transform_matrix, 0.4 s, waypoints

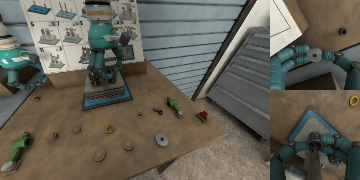R 473 -27 91, -3 0 -100, -68 74 2, 22, tips 0 -22 130, 12 18 131, -12 18 130. L 603 272 24, 0 0 -100, -88 47 0, 23, tips 0 21 129, 12 -19 130, -12 -19 130. Base. Head -17 40. Camera 190 -25 252, 73 -23 -64, -29 -96 0
right matrix: -0.735 -0.677 -0.033 0.473 -0.678 0.735 0.003 -0.027 0.023 0.024 -0.999 0.091; gripper: 0.022; thumb: 0.000 -0.022 0.130; index: 0.012 0.018 0.131; middle: -0.012 0.018 0.130
left matrix: -0.469 -0.883 0.000 0.603 -0.883 0.469 0.003 0.272 -0.003 0.001 -1.000 0.024; gripper: 0.023; thumb: 0.000 0.021 0.129; index: 0.012 -0.019 0.130; middle: -0.012 -0.019 0.130
base: 0.000 0.000 0.000
head: -0.298 0.696

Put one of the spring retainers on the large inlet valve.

right matrix: -0.735 -0.677 -0.033 0.473 -0.677 0.736 0.003 -0.027 0.022 0.024 -0.999 0.091; gripper: 0.020; thumb: 0.000 -0.023 0.130; index: 0.012 0.017 0.131; middle: -0.012 0.017 0.130
left matrix: -0.469 -0.883 0.000 0.601 -0.883 0.469 0.003 0.275 -0.003 0.002 -1.000 0.026; gripper: 0.008; thumb: 0.000 0.017 0.127; index: 0.012 -0.015 0.129; middle: -0.012 -0.015 0.128
head: -0.296 0.696
